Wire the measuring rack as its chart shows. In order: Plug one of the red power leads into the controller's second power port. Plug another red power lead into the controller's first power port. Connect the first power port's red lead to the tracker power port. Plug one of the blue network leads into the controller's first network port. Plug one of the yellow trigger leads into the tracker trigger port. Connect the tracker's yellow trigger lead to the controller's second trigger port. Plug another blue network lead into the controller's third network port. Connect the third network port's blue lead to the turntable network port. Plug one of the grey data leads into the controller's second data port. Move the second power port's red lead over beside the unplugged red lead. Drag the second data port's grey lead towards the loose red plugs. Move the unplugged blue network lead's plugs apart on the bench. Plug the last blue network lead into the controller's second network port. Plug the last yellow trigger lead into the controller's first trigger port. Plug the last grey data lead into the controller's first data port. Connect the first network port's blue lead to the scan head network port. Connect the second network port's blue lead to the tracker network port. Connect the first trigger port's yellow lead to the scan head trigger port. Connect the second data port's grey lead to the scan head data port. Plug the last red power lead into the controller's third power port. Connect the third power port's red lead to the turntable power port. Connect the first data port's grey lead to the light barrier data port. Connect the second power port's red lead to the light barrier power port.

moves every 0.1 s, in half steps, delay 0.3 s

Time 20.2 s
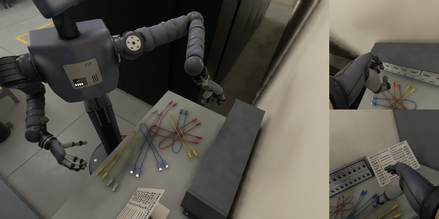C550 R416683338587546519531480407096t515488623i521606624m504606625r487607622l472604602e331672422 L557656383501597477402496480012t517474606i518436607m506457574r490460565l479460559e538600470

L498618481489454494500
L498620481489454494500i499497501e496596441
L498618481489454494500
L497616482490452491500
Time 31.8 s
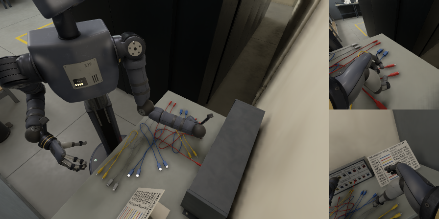C550 R416683338587546519531480407096t515488623i521606624m504606625r487607622l472604602e331672422 L555733415542584535564500423011t517472607i517434608m506457574r490460566l479461559e478687408

hold
L514516512507502506500
L525532524513502510500
L531538528513502510500
L526536521510502509500
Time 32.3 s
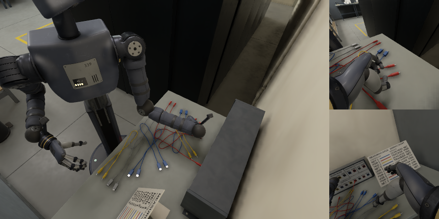C550 R416683338587546519531480407096t515488623i521606624m504606625r487607622l472604602e331672422 L555733415542584535564500423011t517472607i517434608m506457574r490460566l479461559e478687408

L517530514
L508524508
hold
L500504500
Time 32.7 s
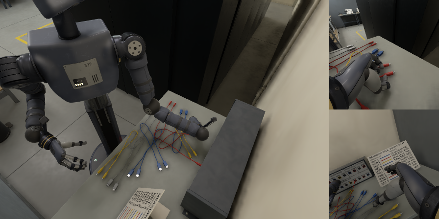C550 R416683338587546519531480407096t515488623i521606624m504606625r487607622l472604602e331672422 L560741421536583542562512423011t517472607i517434608m506457574r490460566l479461559e488685408

hold
Lt500495500i500505500
hold
Li500505500
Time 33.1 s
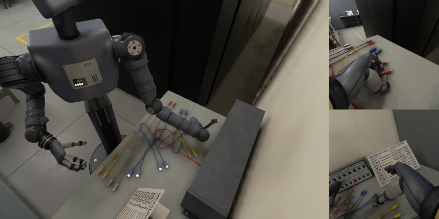C550 R416683338587546519531480407096t515488623i521606624m504606625r487607622l472604602e331672422 L561744422536583543562513423011t517472607i518435608m506457574r490460566l479461559e490684408

Lt500498500i500505500
Lt500498500i501505500
L499500503501500502500t500498500i501505500
Lt500497500i501505500
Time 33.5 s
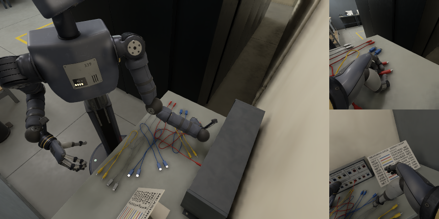C550 R416683338587546519531480407096t515488623i521606624m504606625r487607622l472604602e331672422 L561744422536583542562513423005t518468607i518439608m507457574r490460566l479461559e490684408

L500500500t500493496i501507496m500500499r500500499l500500499
Lt502484490i503515489m500500497r500500497l500500498
Lt502480487i504518486l500500497
Lt502484490i504515489m500500497r500500497l501500497
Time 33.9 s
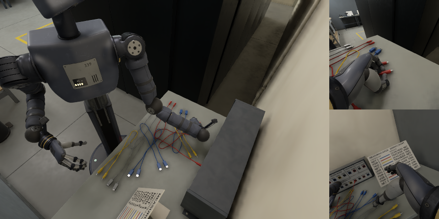C550 R416683338587546519531480407096t515488623i521606624m504606625r487607622l472604602e331672422 L561744422535583543562513423001t518466607i519444608m507457574r490460566l479461559e490684409

Lt501489493i502511492m500500497r500500497
Lt501491494i502510493m500500497r500500497l501499498
Lm500500497r500500497l500500498
Lm500500497r500500497l500500498
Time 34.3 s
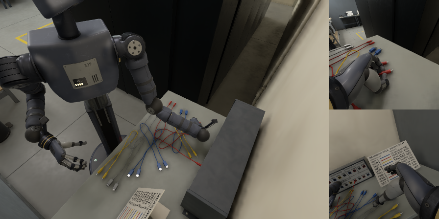C550 R416683338587546519531480407096t515488623i521606624m504606625r487607622l472604602e331672422 L561744422535583543562513423000t518465606i519444608m507457571r490460563l479461556e490684409

hold
Lm500500497r500499498l500499498
hold
hold
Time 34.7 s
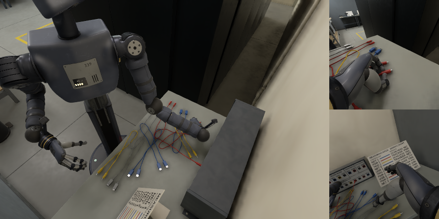C550 R416683338587546519531480407096t515488623i521606624m504606625r487607622l472604602e331672422 L561744422535583543562513423000t518465606i519444608m507456567r491460559l479461554e490684408

Lt501491495m500499498r499499499l500499499
hold
hold
L500466500499504498500m500499500r500499499l500499499
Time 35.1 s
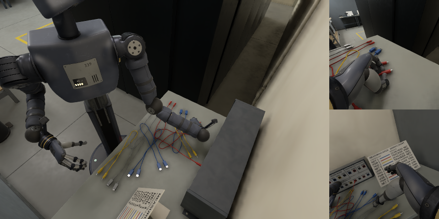C550 R416683338587546519531480407096t515488623i521606624m504606625r487607622l472604602e331672422 L561744422535583543562513423000t518465606i519444608m507456564r491459557l479460552e490684408

L503432501499510498500
L506416499495526498500t501490495i502511492r500498499
L514418498492542497500t501488494i503513491
L522442495490552498500t502485492i502515489
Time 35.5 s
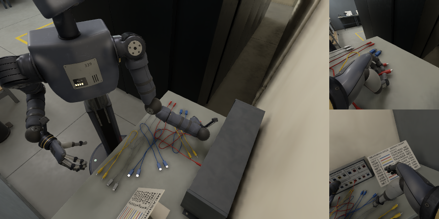C550 R416683338587546519531480407096t515488623i521606624m504606625r487607622l472604602e331672422 L562739422537583541560512421001t518465605i519444608m507455563r490458556l478458551e489685409

L529472492491556499500t502482489i500517487e469516561
L530494489492558501500t503480487i504519485
L528504488494558501500t503478486i505520484
L522510486494558501500e493502592
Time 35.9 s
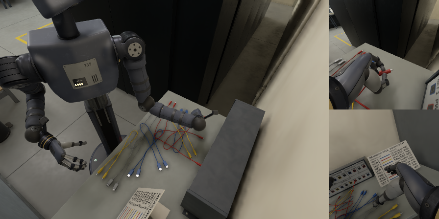C550 R416683338587546519531480407096t515488623i521606624m504606625r487607622l472604602e331672422 L565725420548585522533506406001t518465606i519444608m507455563r490457556l478458550e479689417

L520516485496558502500t503476484i505523482e519492620
L518522486499560503500e523484616
L517524484497556503500e515482587
L524520479497540503500
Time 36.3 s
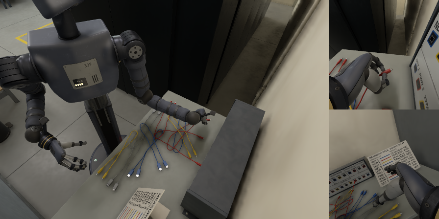C550 R416683338587546519531480407096t515488623i521606624m504606625r487607622l472604602e331672422 L571726417552586500496502400001t518465606i519444608m507455563r490457556l478458550e476691432

L531514476498524501500
L525506483500512500500t503477484i505521483
L512502493t503476484
L504500498t503477484
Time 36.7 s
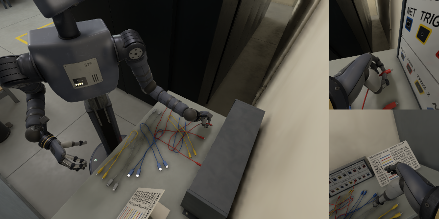C550 R416683338587546519531480407096t515488623i521606624m504606625r487607622l472604602e331672422 L576731412545587479457500410001t518465607i519445608m507455563r490457556l478458550e480687450

Lt502481488i504518487m500500499r500500499
L500500500t502485491i503514490m500499498r500499498l500499499
Lt501488493i502512492m500500499r500499499l500500499
Li502512492
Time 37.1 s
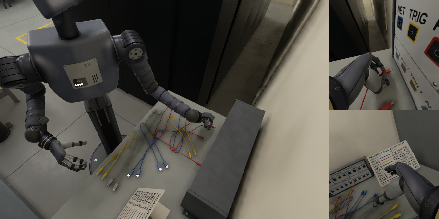C550 R416683338587546519531480407096t515488623i521606624m504606625r487607622l472604602e331672422 L578731410544587477454501411001t518466607i519445608m507455563r490457556l478458550e483687449

Lr500500501l500501501
hold
hold
L516500491500510500500
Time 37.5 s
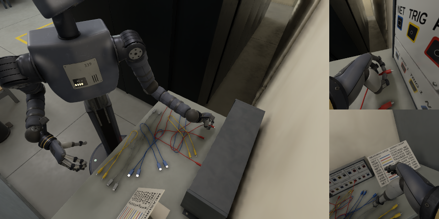C550 R416683338587546519531480407096t515488623i521606624m504606625r487607622l472604602e331672422 L578731410544587477454501411001t518466607i521445609m507454561r490456555l478458550e483687449

L530500483500518500500
L532498482500514500500
L522500486t502488494m500500501l501500500
L513500490
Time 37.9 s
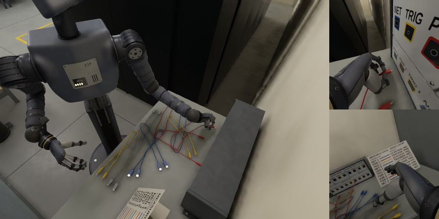C550 R416683338587546519531480407096t515488623i521606624m504606625r487607622l472604602e331672422 L581731408543587475450501414001t518466607i521445609m507455562r490456556l478458550e484687450

L509498492
L510498493
L510498493
L511494489t503485492i501514490
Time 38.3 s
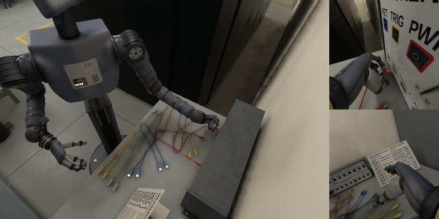C550 R416683338587546519531480407096t515488623i521606624m504606625r487607622l472604602e331672422 L585732406542587474446500416001t518466607i521445609m507455562r490456556l478458550e488686448

L512488486t504482490i501516488
L511490485t505480488i503518486
L511492485t505477485i504520485
L513494486t505475483i505521483e515496494
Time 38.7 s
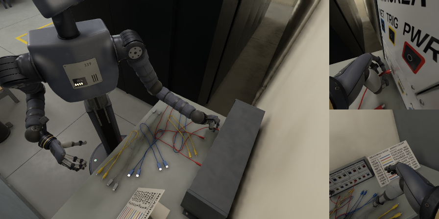C550 R416683338587546519531480407096t515488623i521606624m504606625r487607622l472604602e331672422 L586731405542587474446500416001t517466607i520445608m507455562r490456556l478458550e489686447

L515492485i505522482
L515494485
L516494482t506476484
hold
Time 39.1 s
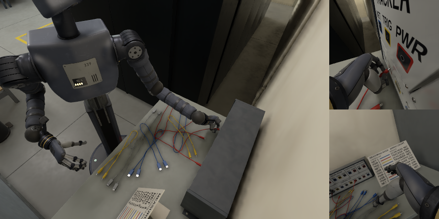C550 R416683338587546519531480407096t515488623i521606624m504606625r487607622l472604602e331672422 L587731403542587474446500416001t517465607i519445608m507455562r490456556l478458550e491686445

L513492486t504476483
hold
hold
hold
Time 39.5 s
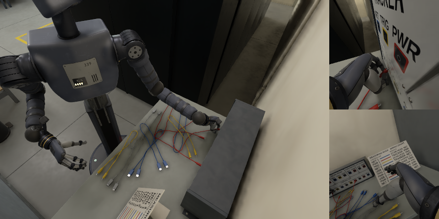C550 R416683339587546519531480407096t515488623i521606624m504606625r487607622l472604602e331672422 L587731402542587474447500415000t517465606i519445608m507455562r490456556l478458550e491686444

hold
Lt508478486i505523482
hold
hold
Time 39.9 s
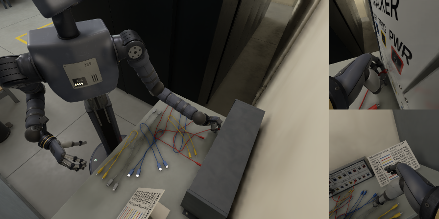C550 R416683338587546519531480407096t515488623i521606624m504606625r487607622l472604602e331672422 L588730401543586473446500416000t513463605i519444608m507455562r490456556l478458550e492685444

L496502502
L487502510
L478504516
L476504521t509482489i504520485
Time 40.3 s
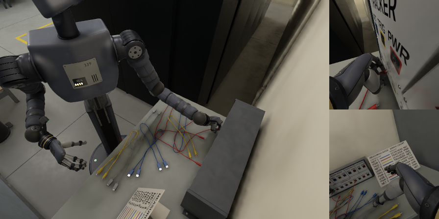C550 R416683338587546519531480407096t515488623i521606624m504606625r487607622l472604602e331672422 L588730401543586473446500416000t512463604i519444608m507455562r490456556l478458550e492685444

L472504525t508486493i503516489m500500498r499500499l500499499
L472504525t507491496i502512492
L476504521m500500499
L487504514m500500501l500500501
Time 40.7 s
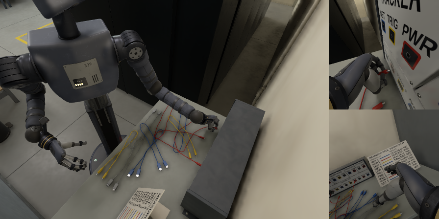C550 R416683338587546519531480407096t515488623i521606624m504606625r487607622l472604602e331672422 L584730404542587473446500416000t514463605i519445608m507455562r490456556l478458550e488686447

L494502507
L497502503
hold
hold
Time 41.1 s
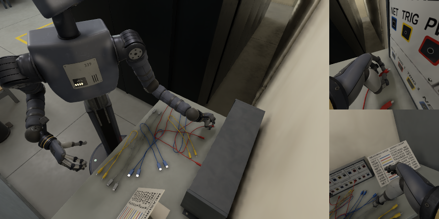C550 R416683338587546519531480407096t515488623i521606624m504606625r487607622l472604602e331672422 L580731409542587474446501416000t518465606i520445608m507455561r489456555l477457550e484686452

hold
L491522510497496497500e491500508
L484544520495492493500r500500501l501501500
L484548518495492493500
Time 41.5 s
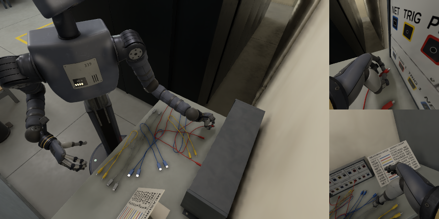C550 R416683338587546519531480407096t515488623i521606624m504606625r487607622l472604602e331672422 L579731409542587474446501416000t518465606i520445608m507455562r489456555l477457550e483686452

L489540511
L495534504499498498500
L498528501t502491496i500510494
L500516500t501497499i500503498
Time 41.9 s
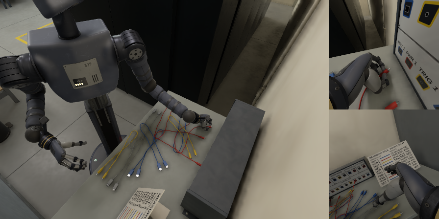C550 R416683338587546519531480407096t515488623i521606624m504606625r487607622l472604602e331672422 L577739412547584473450500413000t518465606i520445608m507455562r489456556l478458550e480687453

Lt499501500i500499500
Lt499502500i501498500
Lt499504501i500497500
Lt500505501i501496500
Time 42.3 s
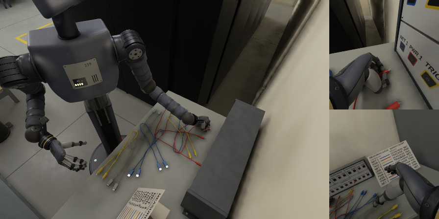C550 R416683338587546519531480407096t515488623i521606624m504606625r487607622l472604602e331672422 L577744412547584473451500413001t519466606i519444608m507455562r489456556l478458550e479687451

Lt499508501i499491500m500501505r500502503l501501503
Lt500503499m500501506r501504504l500501503
Lt500500499i498496499m500500506r500501504l501502506
Lm500500506r500502504l500501503
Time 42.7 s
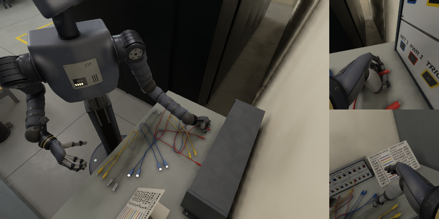C550 R416683338587546519531480407096t515488623i521606624m504606625r487607622l472604602e331672422 L577744412547584473451500413008t518470607i520440608m507455562r489456556l478458551e479687451

Li499500500m500500505r500500506
L496500502m499501505l500500502
L494502502t500496500i500504500l501501504
Lt500495500i501505500
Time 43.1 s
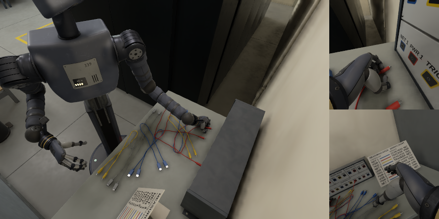C550 R416683338587546519531480407096t515488623i521606624m504606625r487607622l472604602e331672422 L577744412547584473451500413012t518472606i518435607m507456570r490460562l478460556e479687451

L498500501i501505500
Li501505500
Li500505500
Lt499498500i500505500
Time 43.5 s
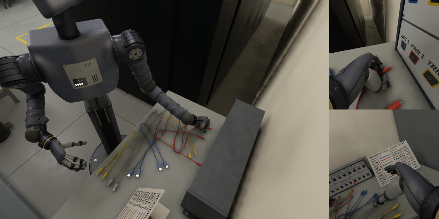C550 R416683338587546519531480407096t515488623i521606624m504606625r487607622l472604602e331672422 L576744413547584473451500413006t518468606i518438608m506457574r490459566l479461559e478687451

Lt500497500i500503500
Lt500497498i501504497
Lt502488493i503513492m500500498r500500498l500499498
Lt503480487i505520485m501500497r500500497l501500497
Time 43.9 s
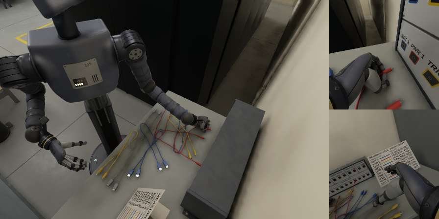C550 R416683338587546519531480407096t515488623i521606624m504606625r487607622l472604602e331672422 L576744413547584473451500413002t518467607i518442609m506457574r490459566l479461560e478687452

Lt503477485i505522483m501500497l501499497
Lm500500497r500500497l501499497
Lt503479487i505521485m500500497r500500497
Lt503483490i504518488m500500497l500500498
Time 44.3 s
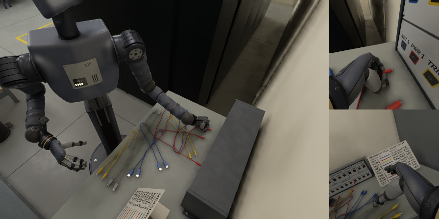C550 R416683338587546519531480407096t515488623i521606624m504606625r487607622l472604602e331672422 L576744413547584473451500413000t518465605i518444608m506457572r490459564l479461558e478687452

Lt502488493i503514491m500500497r500500497l500500498
L500496500t501490494i502512493m500500497l500500498
L500480500m500500497r500499497l500499498
L498460501m500500497r500499497l500499498e503496516
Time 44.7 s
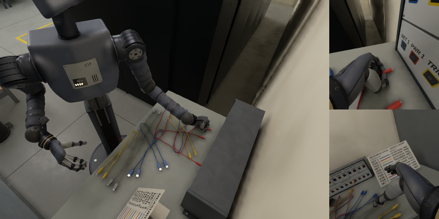C550 R416683338587546519531480407096t515488623i521606624m504606625r487607622l472604602e331672422 L576744413547584473451500413000t517464606i519444608m507456568r490459561l479460555e478687452

L493442499503502503500
L492436497505506507500
L504458490503504507500t505487493i496511493m500499499r499499499l500499499
L519486483t505485491i496513491
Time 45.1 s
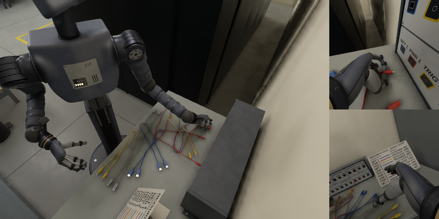C550 R416683338587546519531480407096t515488623i521606624m504606625r487607622l472604602e331672422 L575738413547584474451500413000t515465606i525446608m507456564r490459557l478459552e478687453

L520500485i498513491m500499499r500498499
L509502492t504489493i500510493m500499499
Li501510494
L500500500t503489494
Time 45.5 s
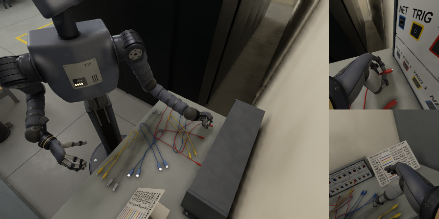C550 R416683338587546519531480407096t515488623i521606624m504606625r487607622l472604602e331672422 L577731410543586474449500414000t517465606i520445608m507455563r490458556l478458551e481687453

hold
hold
hold
L517506493501508502500
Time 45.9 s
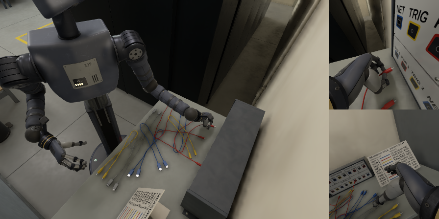C550 R416683338587546519531480407096t515488623i521606624m504606625r487607622l472604602e331672422 L578732410543586474449500414000t518465606i520445608m507455562r490457555l478458551e482687452

L531512485501512502500
L531510485502508499500t502488494i501511493
L522504486t502486493i501512492
L515500489500502500500t502485492i501513491
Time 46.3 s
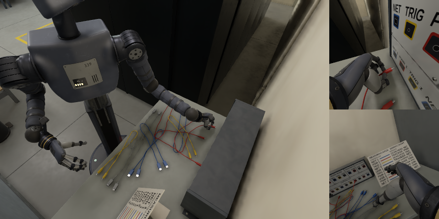C550 R416683338587546519531480407096t515488623i521606624m504606625r487607622l472604602e331672422 L580732409542587473446500416000t518465606i520445608m507455562r490457555l478458551e483686452

L509498492
L510498493i501514491
L510498493e514496496
L508498494t503489494i502510493
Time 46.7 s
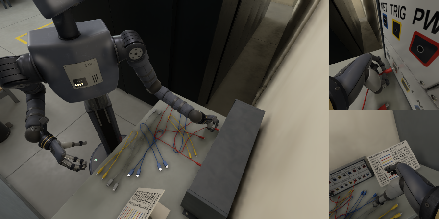C550 R416683338587546519531480407096t515488623i521606624m504606625r487607622l472604602e331672422 L585734406541587472443500418000t518465606i520445608m507455562r490457555l478458551e487686449

Lt504487493i503512492
Lt504484491i502515489
Lt503483490i499519486
Lt505480488
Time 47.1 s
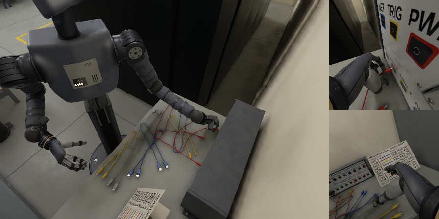C550 R416683338587546519531480407096t515488623i521606624m504606625r487607622l472604602e331672422 L585734406541587473444500417000t517465606i520444608m507455562r490457555l478458551e489685449

Lt505478486i505521485
Lt505477485i505521484
hold
L505496496
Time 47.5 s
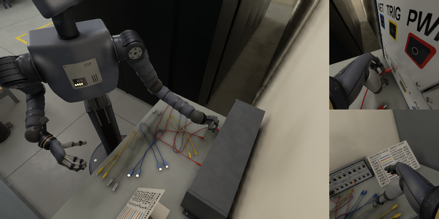C550 R416683338587546519531480407096t515488623i521606624m504606625r487607622l472604602e331672422 L586734405541587472443500418000t517464605i519444608m507455562r490457555l478458551e489685449

L507488491
L508482488
L511484485
L514488481
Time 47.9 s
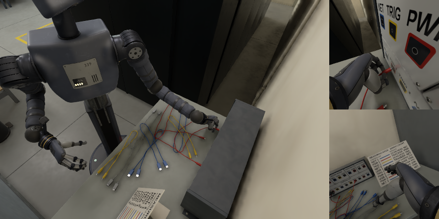C550 R416683338587546519531480407096t515488623i521606624m504606625r487607622l472604602e331672422 L586733405541587472443500418000t517464606i519444608m507455562r490457555l478458551e489685449

L515488479
L517488478t505478485i506522482
L519488473
L521488472
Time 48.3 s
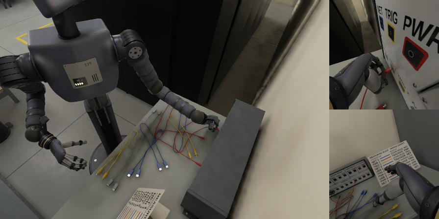C550 R416683339587546519531480407096t515488623i521606624m504606625r487607622l472604602e331672422 L586733405540588473444500417000t516463605i518444608m507455562r490457555l478458551e490686448

R502502495 L519488473
hold
hold
L512488482
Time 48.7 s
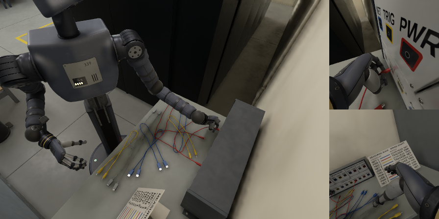C550 R416683339587546519531480407096t515488623i521606624m504606625r487607622l472604602e331672422 L586732404540588474445500417000t514463605i518443609m507455562r490457555l478458551e491686446

L507486486
L511488485
L514488481
L518488475
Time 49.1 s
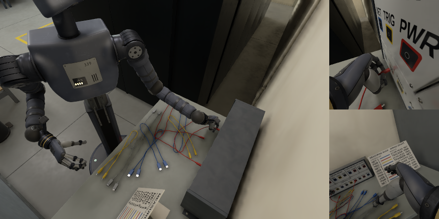C550 R416683339587546519531480407096t515488623i521606624m504606625r487607622l472604602e331672422 L586732404541587473444500417000t514463605i518443609m507455562r490457555l478458551e490686446

L521488472
L523488473
R506502493 L525488472
L525488472
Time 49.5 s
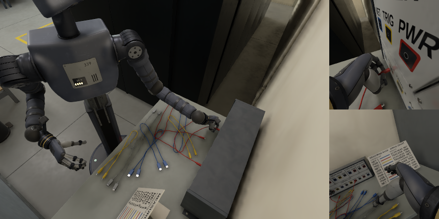C550 R416683339587546519531480407096t515488623i521606624m504606625r487607622l472604602e331672422 L586732404540588474445500417000t514463605i518443609m507455562r490457555l478458551e491686446

L525488472
hold
hold
hold
